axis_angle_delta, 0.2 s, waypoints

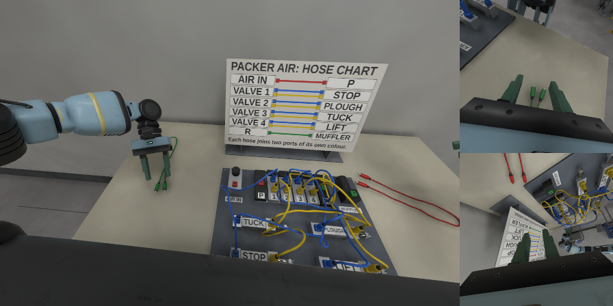R 463 -519 252, 26 70 -67, -94 34 0, 25. L 426 271 84, -70 -22 -68, -29 96 -1, 53. Base. Head 5 50. Camera 174 7 523, 64 6 -76, 9 -100 0

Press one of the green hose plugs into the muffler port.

right position: 0.0 0.0 0.0; rotation: -0.32 -0.14 0.94 0.7
left position: -0.1 0.2 -2.2; rotation: 0.37 0.44 0.82 1.2
base: 0.0 0.0 0.0
